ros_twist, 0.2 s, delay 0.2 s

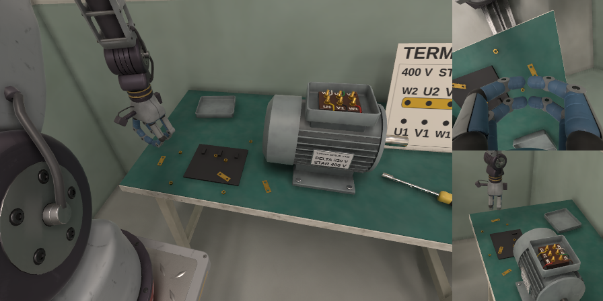R 683 151 92, 0 1 -100, 31 95 1, 2, tips 18 -11 131, 18 8 130, -18 8 130, -18 -9 130. Base. Camera 225 -214 535, 70 23 -68, 25 -96 -7

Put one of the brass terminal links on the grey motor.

twist: {linear: {x: 0.031, y: 0.022, z: -0.072}, angular: {x: 0.00, y: 0.01, z: 0.38}}
gripper: {position: 0.024}
thumb: {thumb_x: 0.000, thumb_y: -0.004, thumb_z: -0.006}
index: {index_x: 0.000, index_y: 0.000, index_z: 0.000}
middle: {middle_x: 0.000, middle_y: 0.000, middle_z: 0.000}
ring: {ring_x: 0.000, ring_y: 0.000, ring_z: 0.000}
cmd_vel: {linear: {x: 0.000, y: 0.000}, angular: {z: 0.00}}
